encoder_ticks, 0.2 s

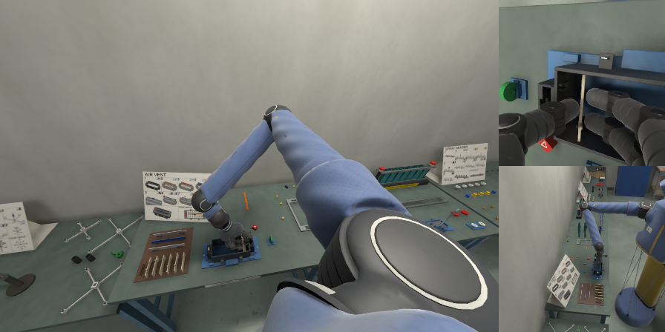R joints 91 39 -129 123 -77 -12 114, 481 -323 63, -18 -32 -93, 48 80 -37, 6, tips 0 -15 175, 15 14 177, -15 14 177. Torso joints 900. Base. Camera 123 -64 874, 61 -52 -60, -65 -76 0
3079,2488,585,3444,1168,1916,3350,6,0,-15,175,15,14,177,-15,14,177,900,0,0,2048

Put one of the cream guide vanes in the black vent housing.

3097,2472,569,3444,1169,1936,3368,9,0,-17,176,15,14,177,-15,14,177,900,0,0,2048
